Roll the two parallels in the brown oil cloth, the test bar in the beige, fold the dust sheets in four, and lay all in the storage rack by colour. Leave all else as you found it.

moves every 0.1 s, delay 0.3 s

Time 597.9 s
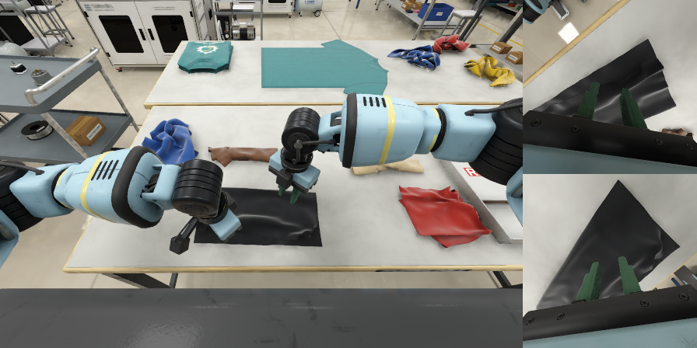C552 R515621324496600492579498438028e586549300 L477622301504599512427494568033e398570292 E500552

R483506511498484502500 L513506497501483498500
R482507512499484502504 L513507497501483498500e513509501
R481507511499484501500 L512508498501482497500e513509501
R479508509499485501500 L512508498501482498500
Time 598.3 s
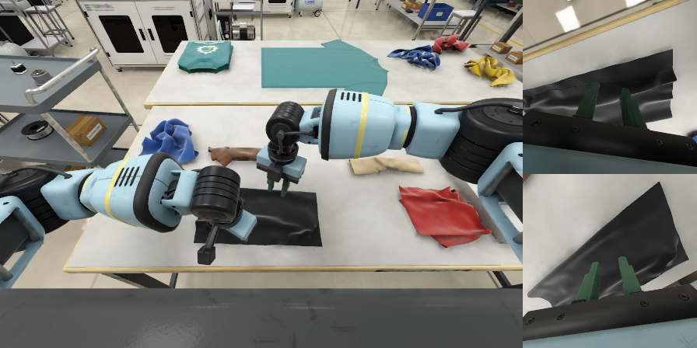C552 R508623329497599489591498459031e577551302 L483624300503599515411496546033e405575293 E500552

R478511509498485501500 L512509497500482498500
R479511510499485501500 L514507499501483498500
R484511506499488501500 L511507500501487498500
R489507504500492501500 L506505500501492499500
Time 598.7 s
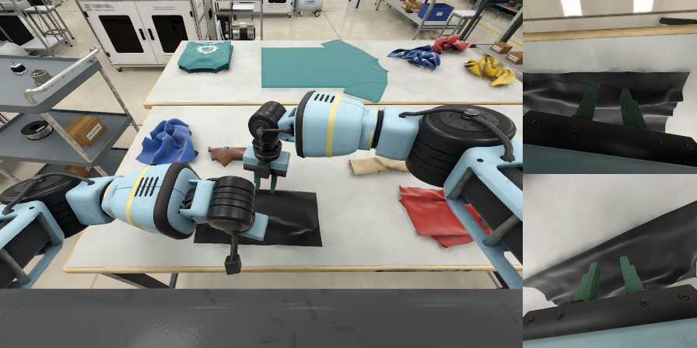C552 R499626334498599485598499481033e565555303 L489628299502599516402498520033e411580293 E500552

R494503502 L503502500500496499500
hold
R501500500500500500500 L500500500500500500500
hold
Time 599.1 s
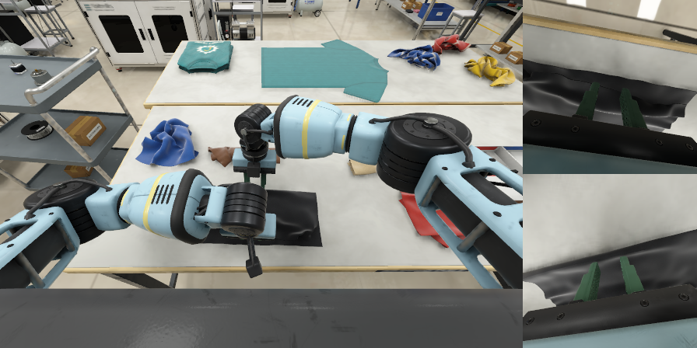C552 R493630336499599484600500494033e557557303 L492630299501598517400500506033e415583292 E500552

R500500500
R500501500
R500504499 L499504501
R501508499 L499508502
R501509499 L499509502
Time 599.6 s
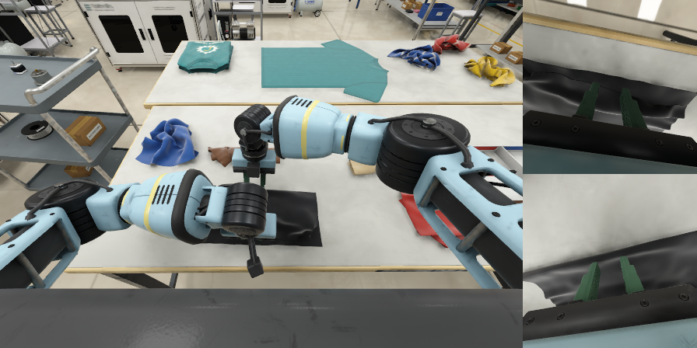C552 R493630336499599484600500494033e557557303 L492630299501598517400500506033e415583292 E500552

R501508499 L499508501
L499505500
L500502500
R500500500
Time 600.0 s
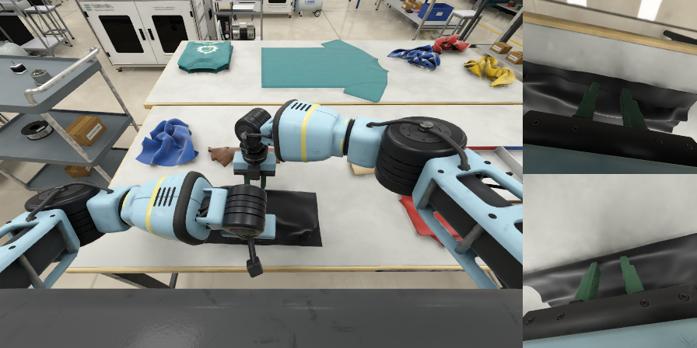C552 R494633335499599484600500494033e557559303 L492633299501598517400500506033e414584291 E500552

hold
R500501500
R500502500 L500501500
R500503500 L500503500
R500503500 L500503500
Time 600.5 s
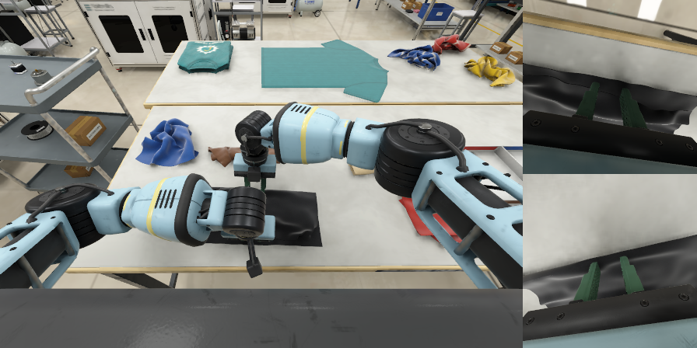C552 R494633335499599484600500494033e557559302 L491634299501598517400500506033e414584291 E500552

R500503500 L500503500
R500503500 L500503500
R500504500 L500504500
R500504500
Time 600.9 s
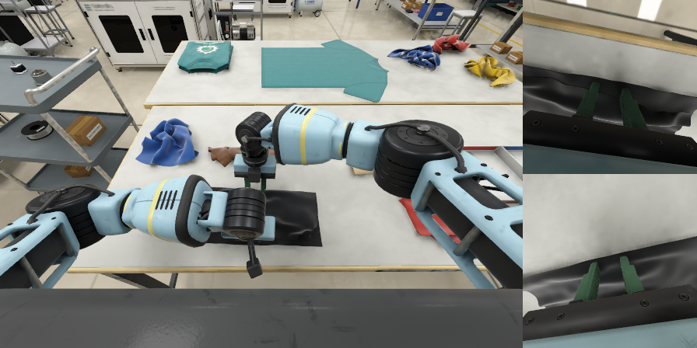C552 R494635335499599484600500494033e557560302 L492635299501598517400500506033e414585291 E500552

R500504500500500500496 L500503500500500500495
hold
hold
R500503500
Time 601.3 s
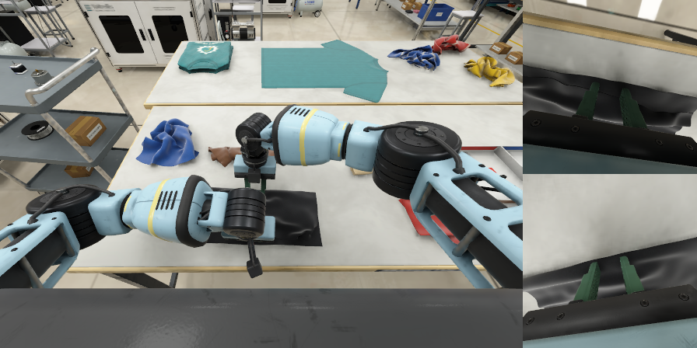C552 R494635335499599485600500494031e556560303 L492635300501598518400500506033e414585291 E500552

R500503500499500500495 L499503500500500500495
hold
R501502499500500500495 L499503500500500500496
hold
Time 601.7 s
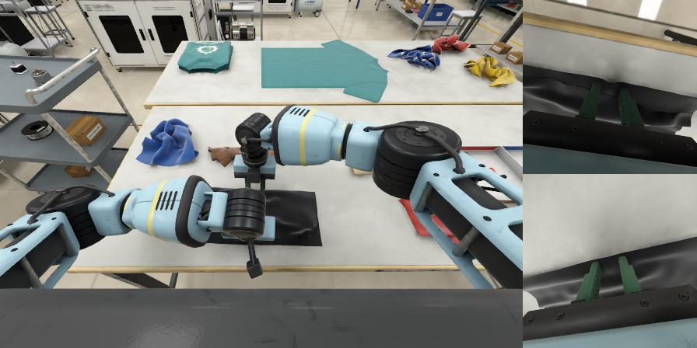C552 R494635335499599484600500494025e556560303 L492635299502598518400501506024e414585291 E500552

R501503500500500500496 L500502500499500501495
hold
R500503500500500500495 L500503501500500500495
hold
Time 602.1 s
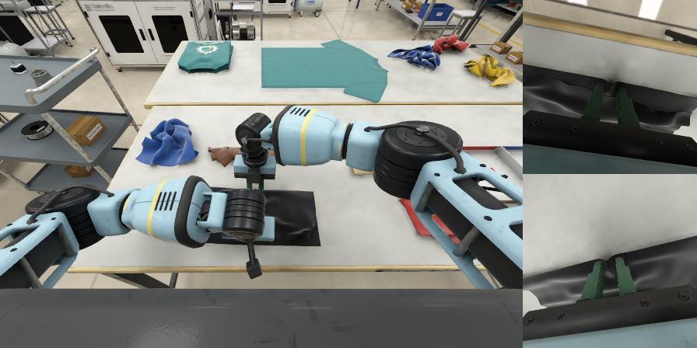C552 R494635335499599485600500494017e557560303 L492635299501598518400500506016e414585291 E500552

R500503500499500500497 L499503500500500500497
hold
R501503500500500500497 L499503500500500500497
hold
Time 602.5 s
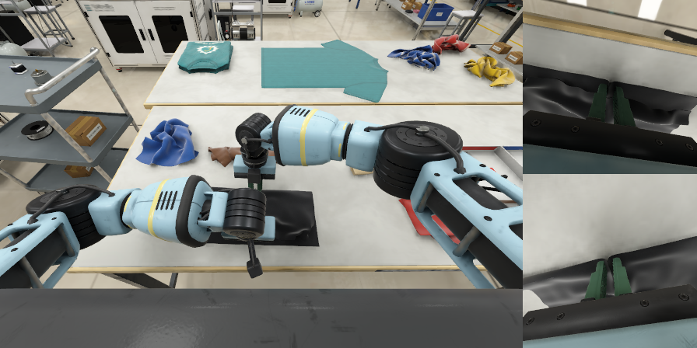C552 R494635335499599484600500494009e557560303 L492635300501598518400500506009e414585291 E500552

hold
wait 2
R501503500500500499490
hold
hold
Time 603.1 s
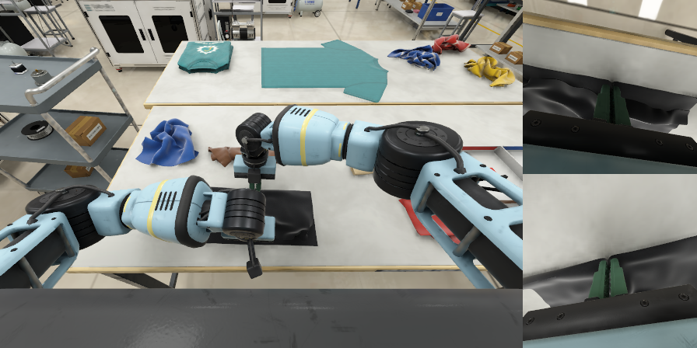C552 R494635335498599485600501494005e557560303 L492635300502598518400501506003e414585291 E500552

R501504500499500500500
hold
R501503500
L499504500
